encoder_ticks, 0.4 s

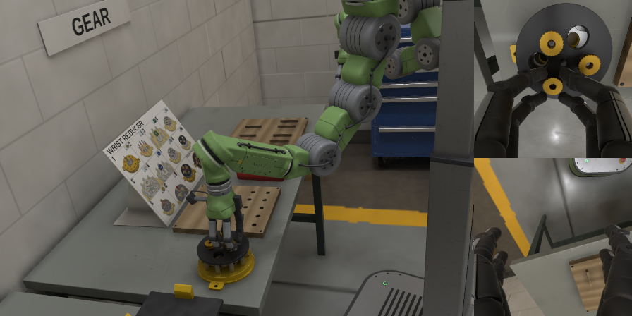R joints 31 -37 93 63 105 165 -16, 377 -371 144, 0 0 -100, 0 100 0, 126, tips 18 -74 147, 18 74 147, -18 74 147, -18 -74 147. L joints 63 19 20 80 105 164 147, 292 620 72, 0 0 -100, 26 -96 0, 14, tips 18 15 147, 18 -15 147, -18 -15 146, -18 15 146. Torso joints 766. Base. Camera -330 1333 761, 55 -71 -44, -82 -56 -14
2397,1625,3102,2763,3240,3925,1868,126,18,-74,147,18,74,147,-18,74,147,-18,-74,147,2769,2260,2270,2956,3247,3916,3724,14,18,15,147,18,-15,147,-18,-15,146,-18,15,146,766,0,0,2048

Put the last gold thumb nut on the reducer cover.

2396,1625,3103,2762,3240,3926,1868,126,18,-74,147,18,74,147,-18,74,147,-18,-74,147,2769,2278,2221,2987,3247,3915,3841,14,19,15,147,18,-15,146,-18,-15,147,-18,16,146,766,0,0,2048
